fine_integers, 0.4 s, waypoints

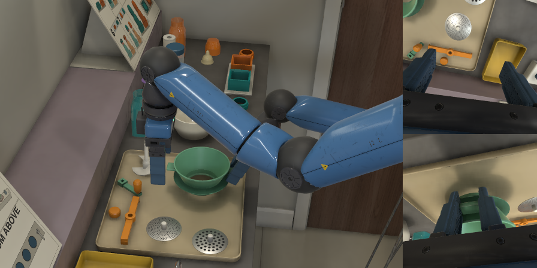R 412 -259 60, 42 -1 -91, 3 100 0, 27. L 564 -77 223, 0 0 -100, 0 100 0, 94. Base. Camera 436 965 1034, 4 -82 -58, -100 -6 3
41162,-25890,5995,372,27062,-110,2708,56359,-7727,22252,-14,-31411,-10,9400,0,0,0

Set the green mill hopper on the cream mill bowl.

41922,-26560,12650,364,27041,-107,17,56307,-7735,22150,-14,-31416,-5,9400,-1,1,0
